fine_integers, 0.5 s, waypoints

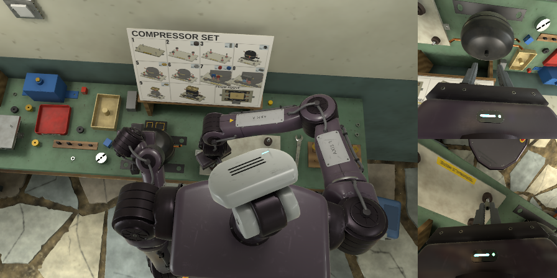R 320 80 80, 0 0 -100, -58 82 0, 11. L 359 311 211, 41 0 -91, 0 100 0, 44. Base. Camera -20 76 1339, 32 2 -95, 6 -100 0
32013,8045,8035,-9512,29901,-9,1107,35898,31147,21078,-35,27231,-31,4432,0,0,0

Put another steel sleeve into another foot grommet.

31948,8013,7509,-9513,29901,-13,884,35900,31136,21079,-33,27230,-25,4432,20,5,0
